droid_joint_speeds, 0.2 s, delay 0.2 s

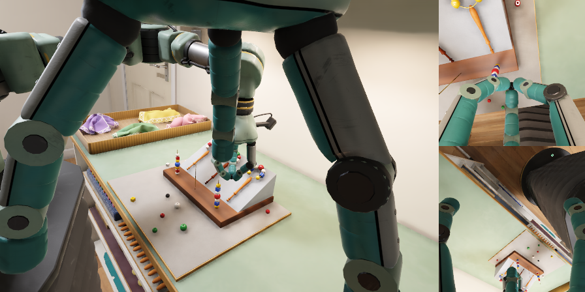R joints 120 42 -78 122 -99 129 96, 330 -172 360, 0 0 -100, -57 82 0, 142, tips 0 -82 147, 71 41 147, -71 41 147. L joints 100 40 -101 103 -115 101 -21, 497 200 149, 0 0 -100, 63 -77 0, 7, tips 0 11 146, 10 -6 146, -10 -6 146. Torso joints 331. Base. Camera 299 -282 448, 29 87 -41, 95 -29 7

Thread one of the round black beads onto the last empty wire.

[0.00, 0.00, 0.00, 0.00, 0.00, 0.00, 0.00, 0.00, 0.000, 0.000, 0.000, 0.000, 0.000, 0.000, 0.000, 0.000, 0.000, 0.02, 0.47, -0.03, 0.22, -0.08, 0.03, 0.22, 1.00, 0.000, 0.000, 0.000, 0.000, 0.000, 0.000, 0.000, 0.000, 0.000, 0.000, 0.000, 0.000, 0.00]
